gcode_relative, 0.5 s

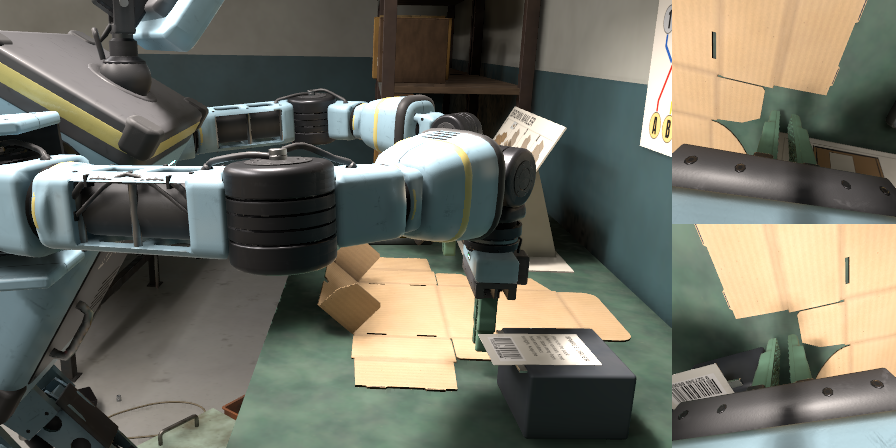R 614 -186 904, 0 0 -100, 6 100 0, 12. L 637 203 903, 0 0 -100, 6 100 0, 12. Base. Camera 422 -941 1253, 1 97 -26, 100 0 1

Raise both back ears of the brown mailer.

T1 G91 G1 X1.0 Y9.4 Z-26.0 A0.0 B0.0 C0.0 S0.4
T2 G91 G1 X-0.6 Y-12.6 Z-25.6 A0.0 B0.0 C0.0 S0.5
